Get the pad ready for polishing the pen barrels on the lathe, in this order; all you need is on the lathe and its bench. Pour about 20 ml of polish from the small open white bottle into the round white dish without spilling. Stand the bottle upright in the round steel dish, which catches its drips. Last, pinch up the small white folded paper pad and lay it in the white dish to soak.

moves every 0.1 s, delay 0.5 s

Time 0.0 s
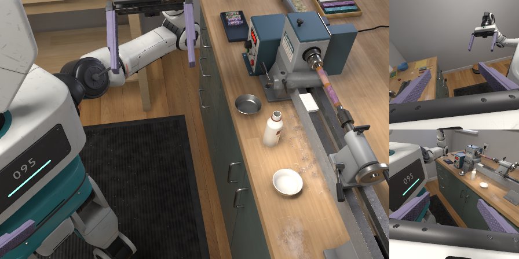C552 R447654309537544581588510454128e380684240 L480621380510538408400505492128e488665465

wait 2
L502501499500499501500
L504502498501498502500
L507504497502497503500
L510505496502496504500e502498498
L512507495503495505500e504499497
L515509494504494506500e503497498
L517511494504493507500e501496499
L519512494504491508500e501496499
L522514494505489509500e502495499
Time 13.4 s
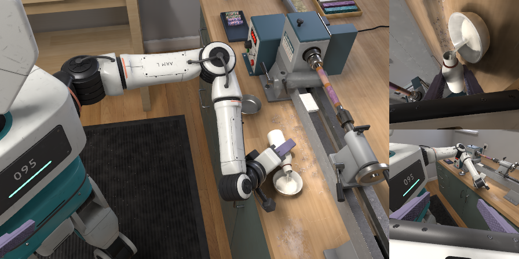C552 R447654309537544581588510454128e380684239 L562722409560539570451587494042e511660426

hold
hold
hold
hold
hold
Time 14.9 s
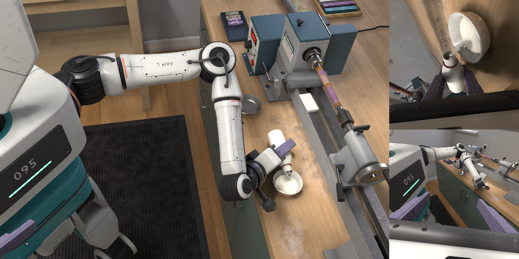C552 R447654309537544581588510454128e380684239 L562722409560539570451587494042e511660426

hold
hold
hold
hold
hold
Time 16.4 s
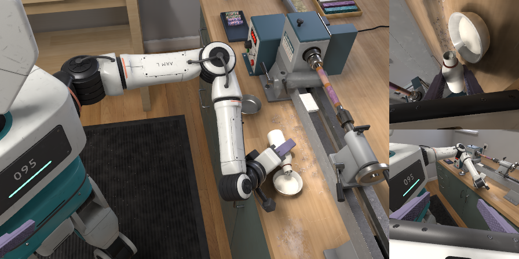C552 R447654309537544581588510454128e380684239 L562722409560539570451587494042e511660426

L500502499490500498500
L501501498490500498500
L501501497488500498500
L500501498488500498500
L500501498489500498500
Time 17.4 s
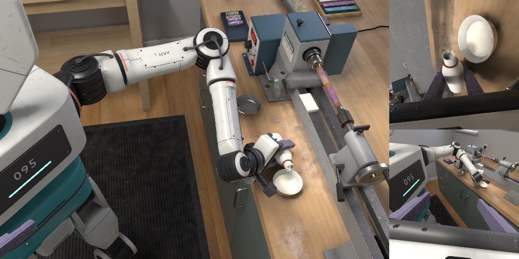C552 R447654309537544581588510454128e380684239 L562724407562555555456583466042e507658439

L486489526483496494500
L487490527483495494500
L488491527483495494500
L490493525484495495500
L492494523485496495500
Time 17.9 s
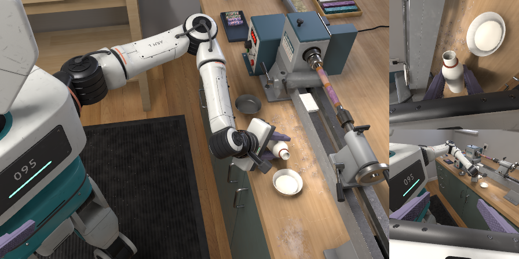C552 R447654309537544581588510454128e380685239 L559721411565563541463574445042e498658453

L493495521487496495500e456507522
L493495521488496495500e457510517
L494495523486496495500
L494495526484496495500
L493495527484496494500
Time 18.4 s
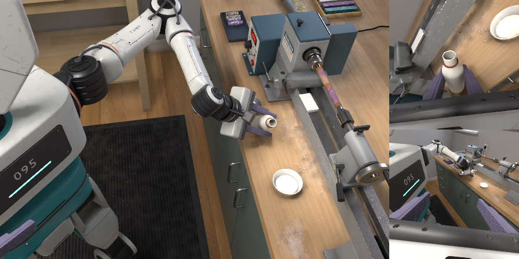C552 R447654309537544581588510454128e380685239 L552716427570567524478553418042e469660478

L494496528484496494500
L497498528483495494500
L499499527484495494500
L499500522487497495500
L499500516491498496500
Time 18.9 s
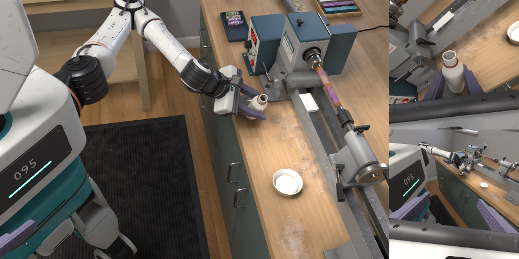C552 R447654309537544581588510454128e380684239 L548713440575565512489530405042e441665486

L500500509495498498500
hold
hold
L500500500
hold
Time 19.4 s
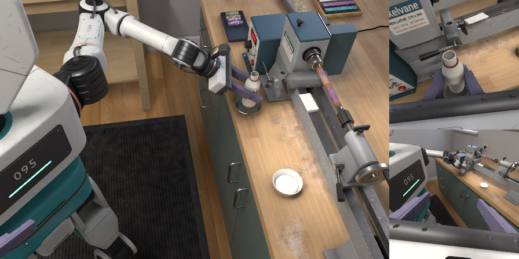C552 R447654309537544581588510454128e380684239 L546712452581558501497505400042e424668485

hold
hold
L500507500
L500514500
L500516500
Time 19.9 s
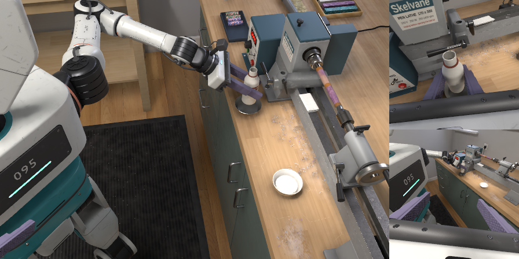C552 R447654309537544581588510454128e380684239 L546712455582557500499500400042e421668484

L500515500
L500511500
L499508500500500501520
hold
hold
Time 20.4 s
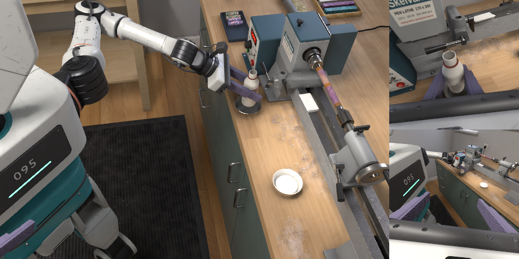C552 R447654309537544581588510454128e380684239 L546715455582557500499501400042e422670484

hold
hold
hold
hold
hold
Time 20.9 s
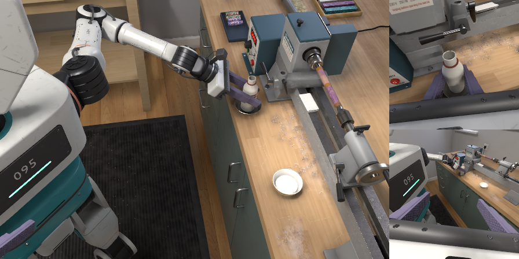C552 R447654309537544581588510454128e380684239 L546721455582557500499500400042e422673483

L491494500
L481486500
L477478498
L479474497500499501500
L484470495500498503500e493463501
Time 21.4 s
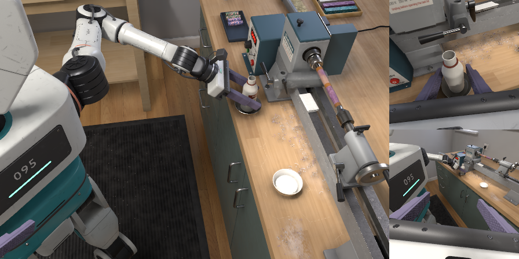C552 R447654309537544581588510454128e380684239 L546721455582557500499500400062e422673484

Re500500500 L495463489499497505500e511457505
L506459483499497507505
L515460479499496508500
L520466479499495509500
L523474481499495509500
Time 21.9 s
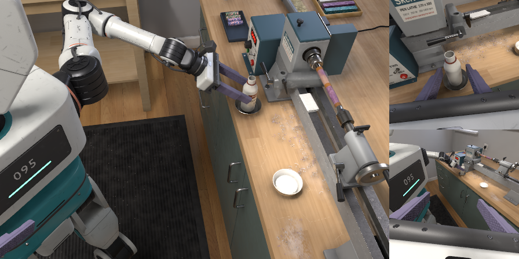C552 R447654309537544581588510454128e380684239 L536710454581558501500500400062e412661483

L524481483499495507500
L523486484500496506500
L525489485500496507509
L532492483499495508500
L539499481499494509500
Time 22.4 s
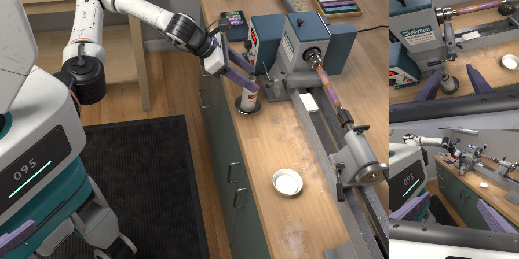C552 R447654309537544581588510454128e380684239 L541691445573569505507499400067e431649486

L541509482499495509500
L538514485500496507500
L529513490500497504500
L519510494500498502500
L509504499
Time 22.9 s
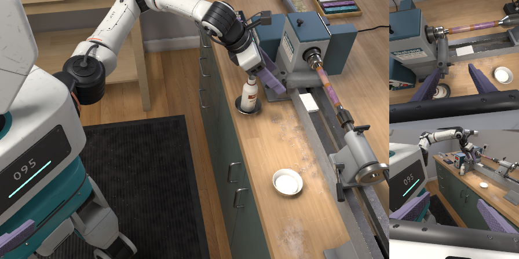C552 R447654309538544581588510454128e380684239 L555684436561579509516499401076e462649481

hold
hold
L500500500
L502503500
L507510502
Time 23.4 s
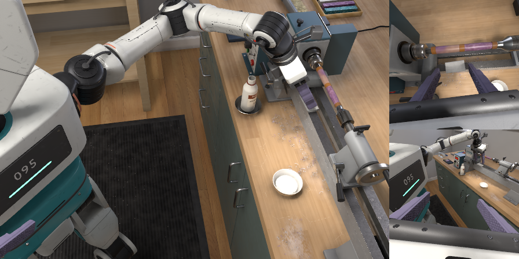C552 R447654309537545581588510454128e380684239 L573690429548587512523500403076e486657467

L510516502
L510516502
L507512502
L503506500
hold
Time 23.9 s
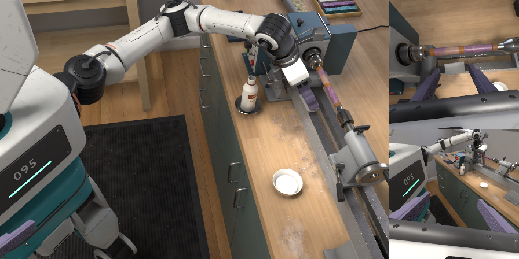C552 R447654309537544581588510454128e380684239 L574691429549586512523500403076e486657467

hold
L500500500500500500460
L500500500500500500460
L500500500500500500460
L500500500500500500460
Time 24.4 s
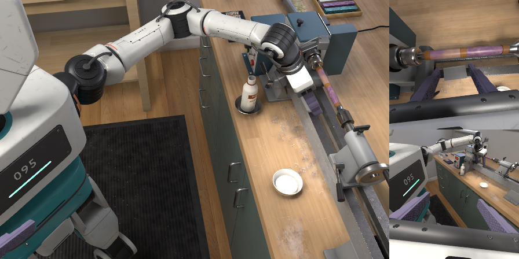C552 R447654309537544581588510454128e380684239 L578697430549586512523500403076e487658466

L500500500500500500490
L500500500500500500490
L500500500500500500490
L500500500500500500490
L500500501500500500490
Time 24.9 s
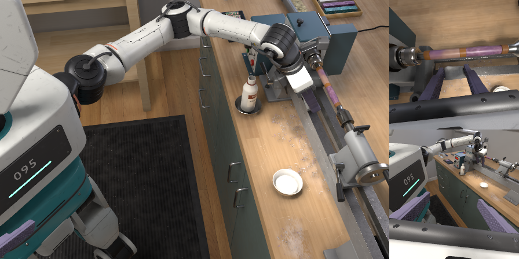C552 R447654309537544581588510454128e380684239 L578697430549586512523500403043e487657466

L500501501500500500491
hold
hold
hold
hold
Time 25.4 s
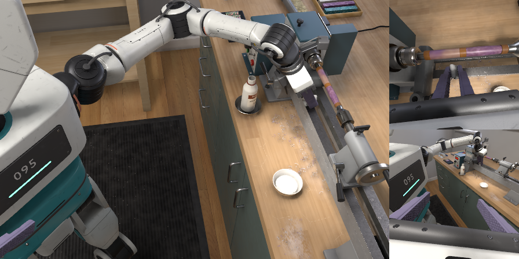C552 R447654309537544581588510454128e380684239 L578697430549586512523500403018e487657467

hold
hold
L495490497
L489479492500501500500
L483475480500505501500
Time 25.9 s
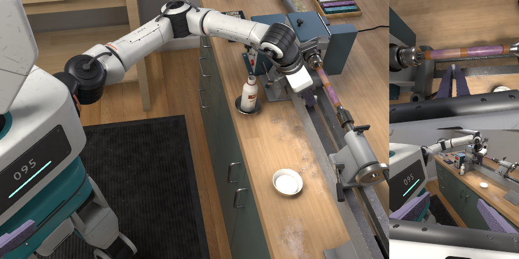C552 R447654309537544581588510454128e380684239 L578697430549586512523500403009e486657467

L479480467500508501500
L480495458501511501500
L483511456501512501500
L487525459500511502500
L491533462499511502500
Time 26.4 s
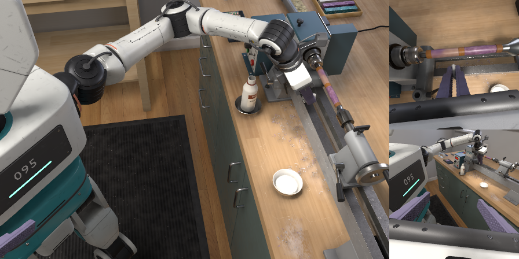C552 R447654309537544581588510454128e380684239 L574691427550586511522500402009e487657466

L493537463499511501500e506505494
L493537465500510501500e506504494
L493535467500509501500e507506492
L494533469500509501500e507510491
L495526476499507501500
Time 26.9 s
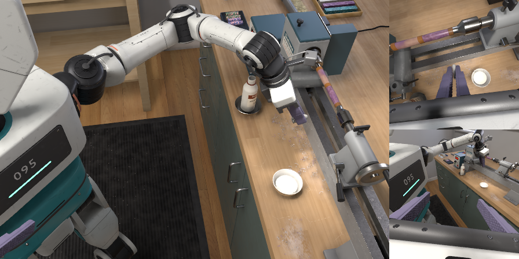C552 R447654309537544581588510454128e380684239 L565695405549587502501501400009e491660462

L497517485499505500500
L498508492
hold
L500500500
hold
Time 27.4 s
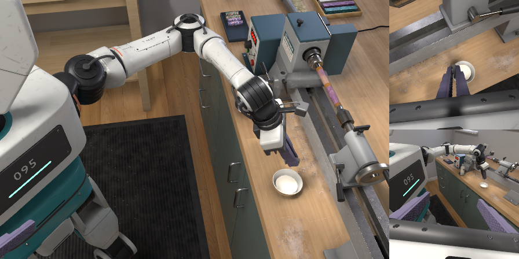C552 R447654309537544581588510454128e380684239 L562715387547588493483501401009e495664457

hold
L500510500
L500521500
L500524500
L500519500500500500525
